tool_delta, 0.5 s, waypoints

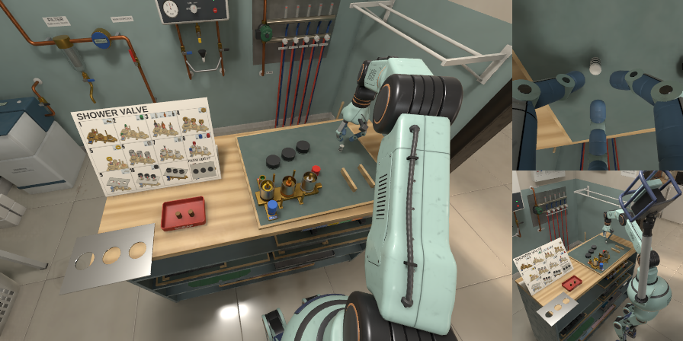R 357 578 631, -1 100 -1, -85 0 53, 30, tips 0 -23 146, 20 11 146, -20 12 146. Base. Head -17 52. Camera 669, 0 78 62, 100 0 0

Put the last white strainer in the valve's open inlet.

R497497554501499500501t500500500i500500500m499500500 B500500500
